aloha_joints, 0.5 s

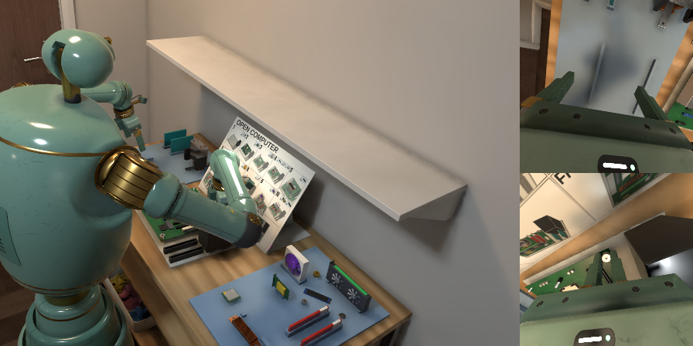R joints 59 31 -64 102 99 -122 132, 464 -144 46, 0 0 -100, -50 -86 0, 16. L joints 50 64 -45 118 96 -104 67, 468 319 123, 25 -4 -97, -17 -98 0, 110. Torso joints 299. Base. Camera -404 -942 964, 68 51 -53, 66 -75 11
[0.868, 1.110, -0.789, 2.063, 1.680, -1.815, 1.176, 1.00, 1.029, 0.544, -1.119, 1.772, 1.731, -2.122, 2.305, 0.14, 0.299, 0.000, 0.000, 0.000]

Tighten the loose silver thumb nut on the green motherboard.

[0.866, 1.110, -0.789, 2.061, 1.679, -1.813, 1.174, 1.00, 1.052, 0.551, -1.147, 1.766, 1.741, -2.093, 2.879, 0.00, 0.300, 0.000, 0.000, 0.000]
